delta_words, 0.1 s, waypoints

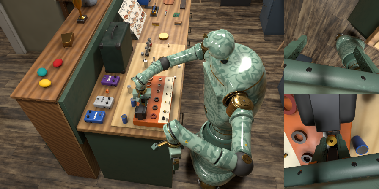R -91 1186 1025, 0 100 1, -100 0 4, 24. L 60 1036 563, 0 100 0, -10 0 100, 110. Base. Camera 2079, -6 73 68, 100 8 0

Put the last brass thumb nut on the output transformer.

R left 1 down 8 near 1 ccw 5 close 11 L left 1 cw 1 B500500501
